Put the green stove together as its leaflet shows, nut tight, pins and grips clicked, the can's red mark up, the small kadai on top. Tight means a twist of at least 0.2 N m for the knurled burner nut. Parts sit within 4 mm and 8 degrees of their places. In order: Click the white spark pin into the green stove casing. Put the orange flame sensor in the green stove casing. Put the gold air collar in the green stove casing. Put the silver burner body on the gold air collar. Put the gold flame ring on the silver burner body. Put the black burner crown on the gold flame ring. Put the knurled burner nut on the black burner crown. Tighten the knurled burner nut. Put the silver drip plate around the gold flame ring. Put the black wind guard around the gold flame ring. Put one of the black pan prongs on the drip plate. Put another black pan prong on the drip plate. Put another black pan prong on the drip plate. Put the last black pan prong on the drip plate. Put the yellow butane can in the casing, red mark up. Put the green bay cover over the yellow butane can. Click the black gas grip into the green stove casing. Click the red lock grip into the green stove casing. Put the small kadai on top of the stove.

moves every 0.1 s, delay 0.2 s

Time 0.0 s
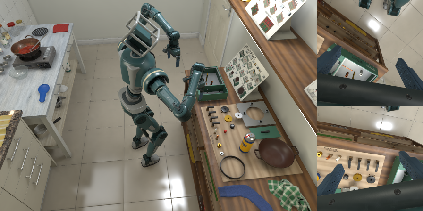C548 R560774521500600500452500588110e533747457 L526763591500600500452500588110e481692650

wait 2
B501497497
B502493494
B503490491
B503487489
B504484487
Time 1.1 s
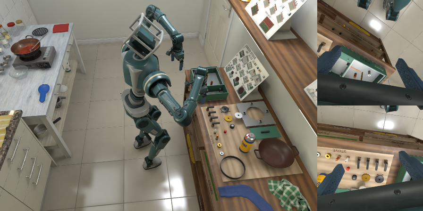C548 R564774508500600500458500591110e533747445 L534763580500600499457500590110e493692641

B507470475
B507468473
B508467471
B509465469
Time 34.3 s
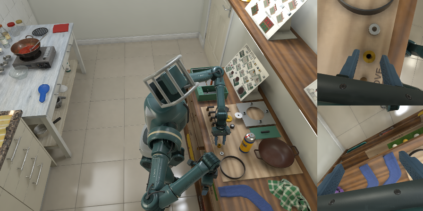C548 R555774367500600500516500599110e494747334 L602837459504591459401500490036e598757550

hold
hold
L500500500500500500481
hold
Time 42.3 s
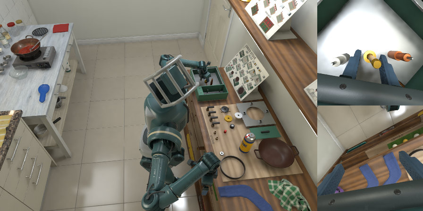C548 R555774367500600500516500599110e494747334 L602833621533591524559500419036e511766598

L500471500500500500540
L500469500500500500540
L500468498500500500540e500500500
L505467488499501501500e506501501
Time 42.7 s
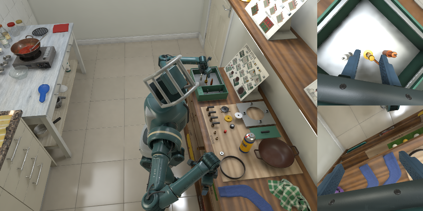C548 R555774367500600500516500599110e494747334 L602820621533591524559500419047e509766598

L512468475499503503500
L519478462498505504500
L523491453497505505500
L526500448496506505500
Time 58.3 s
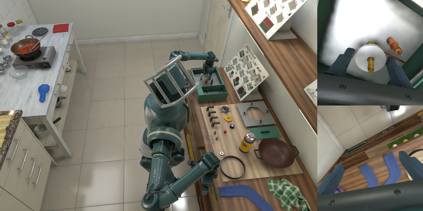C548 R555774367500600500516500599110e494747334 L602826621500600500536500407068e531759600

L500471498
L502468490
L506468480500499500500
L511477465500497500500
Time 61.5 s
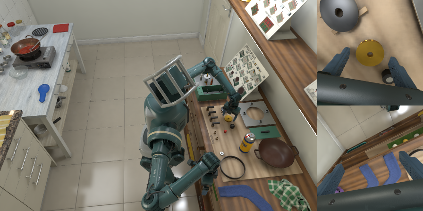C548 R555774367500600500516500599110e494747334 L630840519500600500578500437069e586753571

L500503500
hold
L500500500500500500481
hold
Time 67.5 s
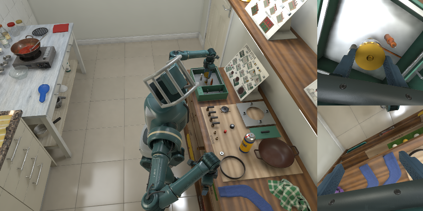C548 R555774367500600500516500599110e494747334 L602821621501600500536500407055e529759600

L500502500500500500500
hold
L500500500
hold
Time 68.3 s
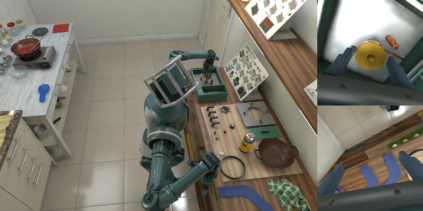C548 R555774367500600500516500599110e494747334 L601823621500600500536500407070e530759600

hold
hold
hold
L501491500
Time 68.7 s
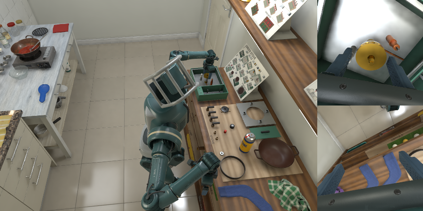C548 R555774367500600500516500599110e494747334 L601824621500600500536500407070e530759600

L501482499500500500509
L502473498
L503468493500501500500e501502500
L508471476500504500500e503501500
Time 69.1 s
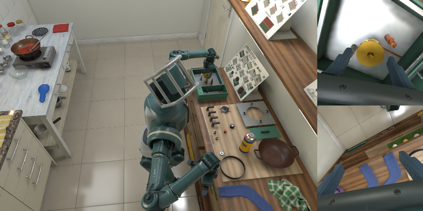C548 R555774367500600500516500599110e494747334 L602817621500600500536500407079e529759600

L513479459500506500500e506499500
L517489449500507500500e510496499
L518498447500507500500e514495499
L518502447499507500500
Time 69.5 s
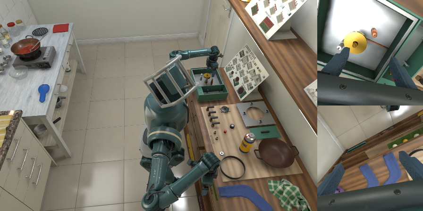C548 R555774367500600500516500599110e494747334 L606808607500600501529500404079e531758600

L517504448499507501500
L518505447500507500500
L519506447500506500500
L517508447499505500500
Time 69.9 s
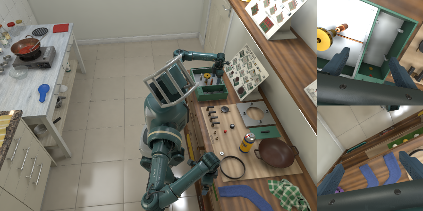C548 R555774367500600500516500599110e494747334 L614809584500600501519501402079e540755599

L517510446499505500500
L517512446500504500500
L517516449500503500500
L516523453499503500500e537493482
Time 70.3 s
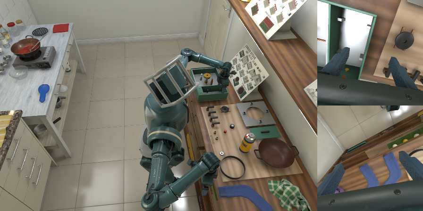C548 R555774367500600500516500599110e494747334 L621813562500600501513501401079e554750595

L514530460e533495482
L511535468
L508537475
L505531486500500499500
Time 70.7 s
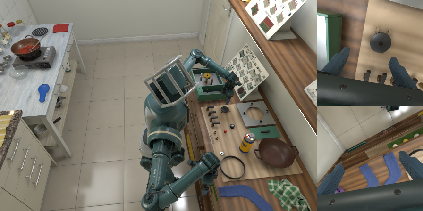C548 R555774367500600500516500599110e494747334 L626825545499600500510500400079e568749587

L502524495
L500513500
L500505501
hold
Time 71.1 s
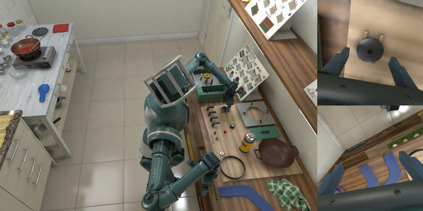C548 R555774367500600500516500599110e494747334 L628835541500600500510500401079e573751584

hold
L500505500
L500511500500500500490
L500514500
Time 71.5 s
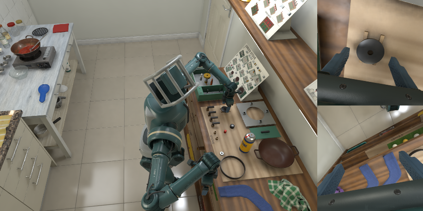C548 R555774367500600500516500599110e494747334 L628836541500600500510500400079e573752584

L501512500
L501507500
hold
hold
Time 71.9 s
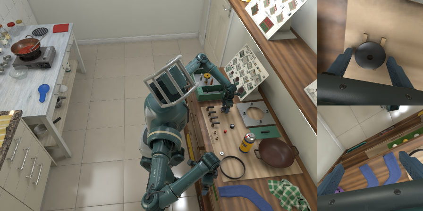C548 R555774367500600500516500599110e494747334 L628841541500600500510500401069e574753583

L500500500500500500482
hold
hold
hold
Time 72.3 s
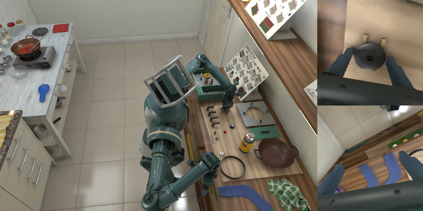C548 R555774367500600500516500599110e494747334 L628841541500600500510500401060e574753583

L500500500500500500490
L500500500500500500490
L500499500
L500494500
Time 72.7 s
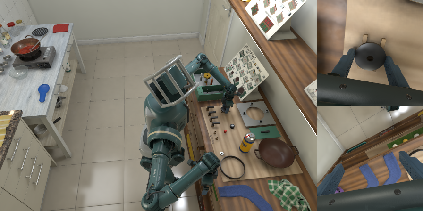C548 R555774367500600500516500599110e494747334 L628841541500600500510500401059e574753583

L500487500
L500484500
L500485500
L500491500
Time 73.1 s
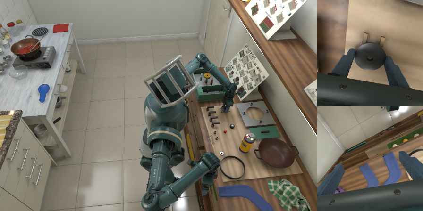C548 R555774367500600500516500599110e494747334 L628837541500600500510500401059e573752584

L500496500
hold
hold
L500492501
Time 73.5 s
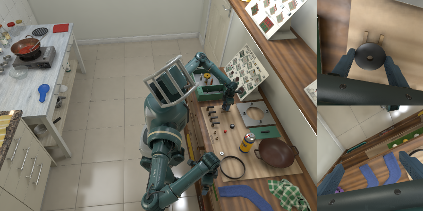C548 R555774367500600500516500599110e494747334 L628834541500600500510500401059e573752584

L500483503500501500500e495491503
L497473512500504500500
L493467523500507500500
L489464532500509500500
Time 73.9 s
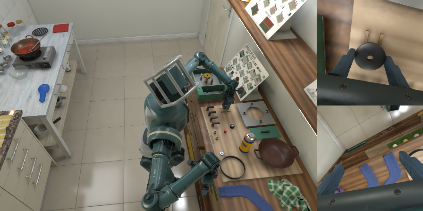C548 R555774367500600500516500599110e494747334 L628828543500600500508500400059e570749586

L486465538500510501500
L485473543500510501500
L484482547500510500500
L483488551500510500500
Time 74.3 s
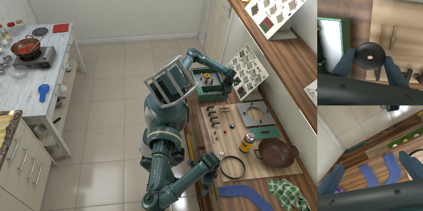C548 R555774367500600500516500599110e494747334 L622814558500600500494500400059e556749594

L482491552501509501500
L483493551501509500500
L483494550501509500500
L482495551500509500500
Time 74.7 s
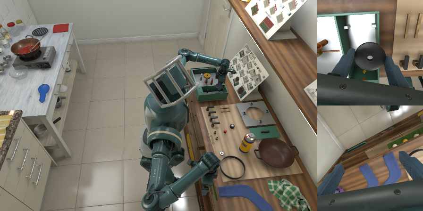C548 R555774367500600500516500599110e494747334 L615810580500600500480500402059e542754599

L482495552500508500500
L483495553500508500500
L484495552501507500500e488508500
L484497551501507501500
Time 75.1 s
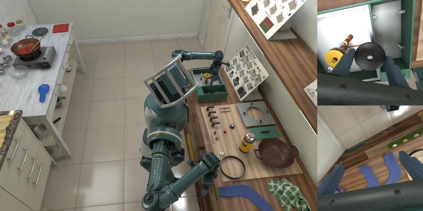C548 R555774367500600500516500599110e494747334 L608808602501600499468500405059e533757600

L484500547500507500500
L488510532
L495519515501502500500
L499521504
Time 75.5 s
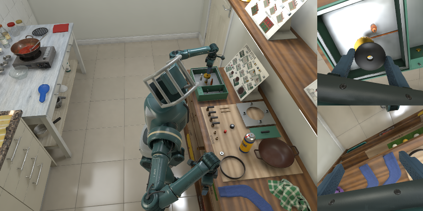C548 R555774368501600500516500599110e494747334 L602808620501600499460499408059e530759600

L500517500
L499510500
hold
hold
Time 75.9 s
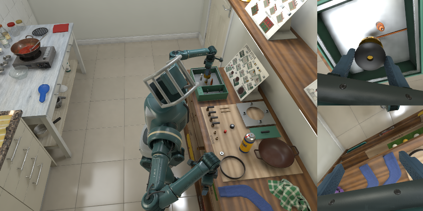C548 R555774367500600500516500599110e494747334 L602816621500600500460500408059e529759600

L501499499
hold
L502502499
L502505498
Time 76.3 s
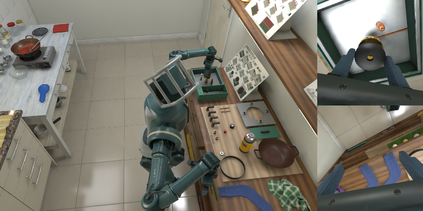C548 R555774367500600500516500599110e494747334 L602816621500600500460500408059e529759600

L502507499
L501508500
hold
hold
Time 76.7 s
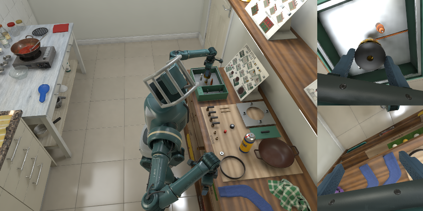C548 R555774367501600500516500599110e494747334 L602818621500600500460500408059e530759600

hold
hold
L501502500
L501505500
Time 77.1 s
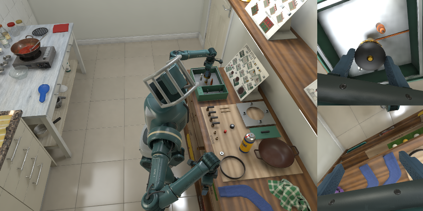C548 R555774367500600500516500599110e494747334 L602819621500600500460500408059e530759600

L501506500
L501506500500500499514
L501506500500500499513
hold
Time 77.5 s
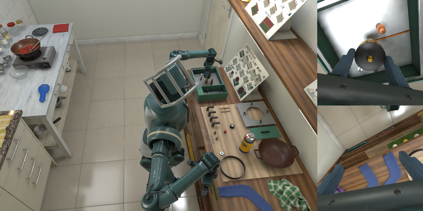C548 R555774367501600500516500599110e494747334 L602821621500600500460500408059e530759600

hold
hold
hold
hold
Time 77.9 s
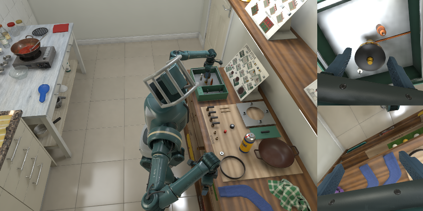C548 R555774367500600500516500599110e494747334 L602821621501600500460500408072e530759600

L500492500
L500483499500500500473
L500475492500501500500
L500474481500502501500e498503500
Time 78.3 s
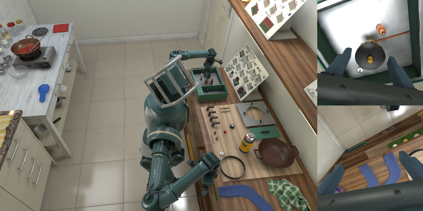C548 R555774367500600500516500599110e494747334 L602818621501600500460500408069e530759600

L502480464500505501500e497504500
L503489451500507500500e498503500
L502496443500508500500e498501500
L501499442499507500500e501500500
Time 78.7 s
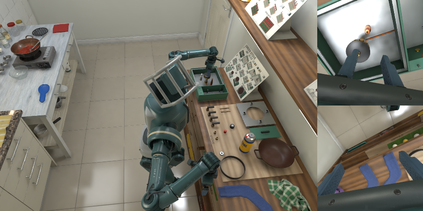C548 R555774367500600500516500599110e494747334 L603810607501600500454501411045e528760600

L500503443499507500500e504498500
L500505444499507500500e507496500
L500506444499508501500e514495499
L501506443499508501500
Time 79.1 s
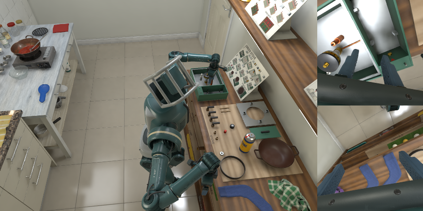C548 R555774367500600500516500599110e494747334 L603810584501600500445501416045e529759600

L502506443500508500500
L502506443500509500500
L501506443499509500500
L501506444499508500500
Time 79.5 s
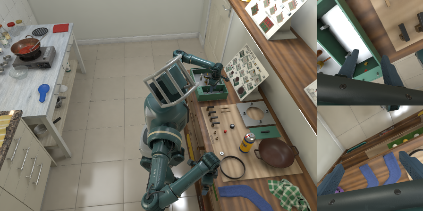C548 R555774367500600500516500599110e494747334 L603813560500600501435501424045e539755599

L500507444499508500500
L500508445499508500500e542486484
L500508444499508500500e546483478
L500508443500507500500e549485473
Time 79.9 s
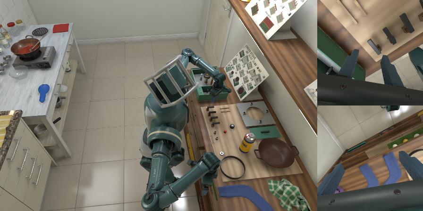C548 R555774367500600500516500599110e494747334 L603816537500600500427500432045e556750594

L501507442500506500500e550489467
L502506442499505500500e548491462
L502506444499504500500e544493459
L501507444499503500500e541496455
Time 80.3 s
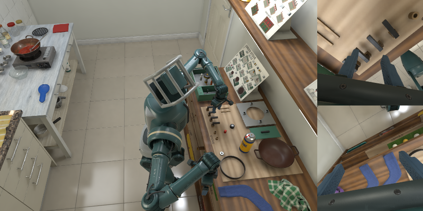C548 R555774367500600500516500599110e494747334 L603819513500600500421500439045e576744580

L502507445
L503507445499499499500
L502508445500497499500
L501509444500496500500
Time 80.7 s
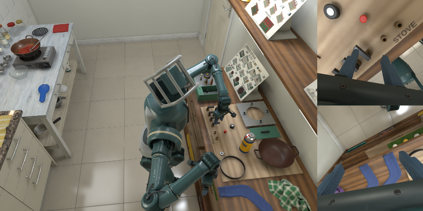C548 R555774367500600500516500599110e494746334 L604822490500600500420500440045e592744561

L501509444499495500500e520505446
L501508444499493500500
L501508444500491499500
L501510446500489500500
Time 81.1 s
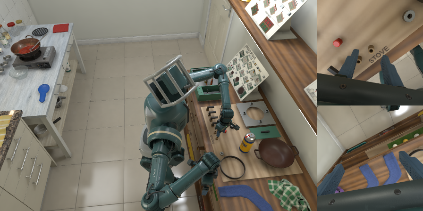C548 R555774367500600500516500599110e494746334 L604825467500600500425500434045e601746538

L501513450499489500500
L501516459499490500500
L501519476
L501520492
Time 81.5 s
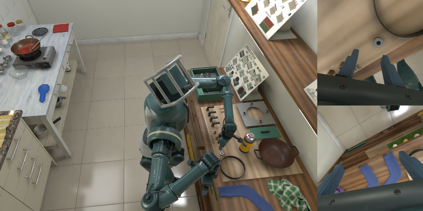C548 R555774367500600500516500599110e494746334 L604831446500600500435500424045e602752517

L500514501
L501505502500500499500
hold
L500500500
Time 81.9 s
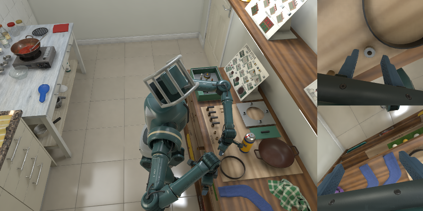C548 R555774367500600500516500599110e494746334 L604836444500600500436500423045e602755515

L500501500
L500506500
L500512500500500500490
L500515501
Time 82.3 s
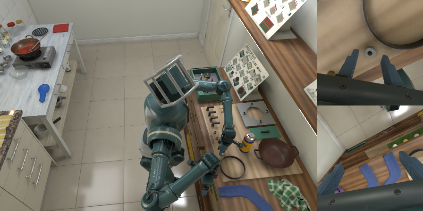C548 R555774367500600500516500599110e494746334 L604837444501600500436500423045e602756514

L500514501
L499509501
hold
hold
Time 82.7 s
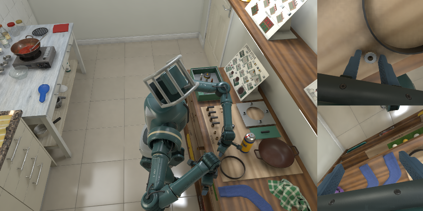C548 R555774367500600500516500599110e494746334 L604843444500600500436500423035e602759514

L500500500500500500481
hold
hold
hold
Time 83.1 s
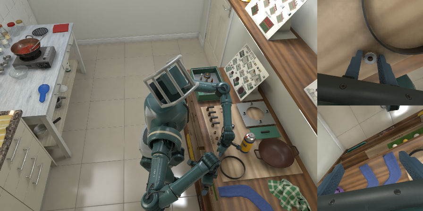C548 R555774367500600500516500599110e494746334 L604843444500600500436500423024e602759514

L500500500500500500490
L500500500500500500490
L500499500
L500493499
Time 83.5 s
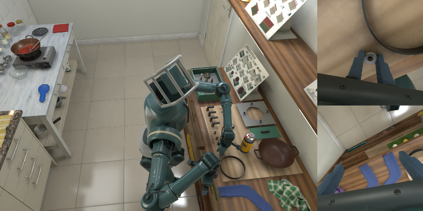C548 R555774367500600500516500599110e494746334 L604843444500600500436500423024e602759514

L500487499
L501485499
L501486500
L501491500
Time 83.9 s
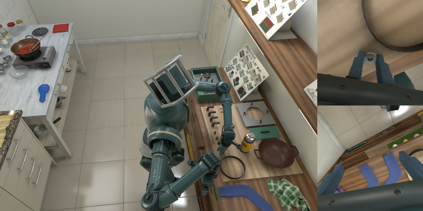C548 R555774367500600500516500599110e494746334 L604838444501600500436500423024e602756514

hold
hold
L499492504500499500500
L499485510500497500500
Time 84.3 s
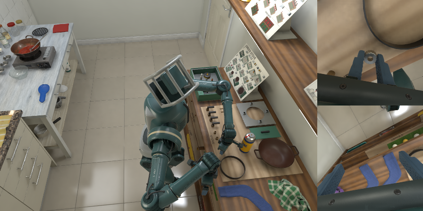C548 R555774367500600500516500599110e494746334 L604836444500600500436500423024e602755515

L499484525500490500500e501485526
L499488541500482500500e500485539
Re501503500 L499489552500477500500e497485551
L499488557500474501500e492485556
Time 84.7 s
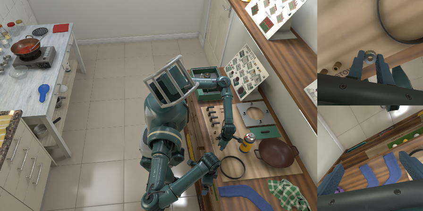C548 R555774367500600500516500599110e493746334 L604830454501600500448500415024e602750525

L498488558500473501500
L498488559501472501500
L497489559501470500500
L497489557501468500500
